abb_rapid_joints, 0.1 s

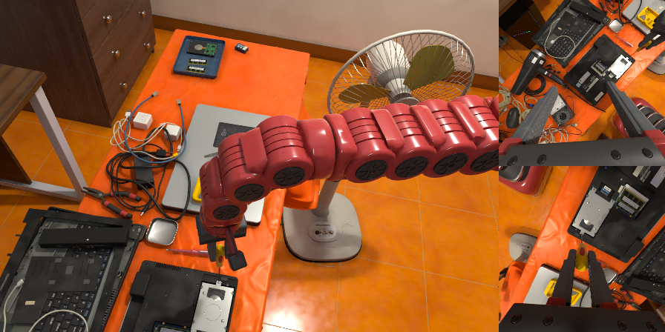R joints 42 30 -32 0 -1 -30 86, 665 -120 182, 1 -1 -100, 90 43 0, 18. L joints 55 29 -32 12 12 -38 155, 710 160 399, 33 -29 -90, -65 -76 1, 80. Torso joints 725. Camera 595 193 902, 6 -60 -80, -98 -20 7
T_ROB_R: MoveAbsJ [42.3,29.9,-31.9,0.2,-0.9,-30.1,85.9], vmax, fine, tool0;
T_ROB_R: g_MoveTo 17.9;
T_ROB_L: MoveAbsJ [55.4,28.8,-32.3,11.9,11.8,-37.8,154.6], vmax, fine, tool0;
T_ROB_L: g_MoveTo 80.0;
Set_torso [725.2];

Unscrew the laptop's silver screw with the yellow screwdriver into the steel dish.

T_ROB_R: MoveAbsJ [43.4,30.5,-32.4,-0.5,0.9,-29.3,42.8], vmax, fine, tool0;
T_ROB_R: g_MoveTo 1.2;
T_ROB_L: MoveAbsJ [55.3,28.9,-32.1,11.9,11.9,-37.8,154.7], vmax, fine, tool0;
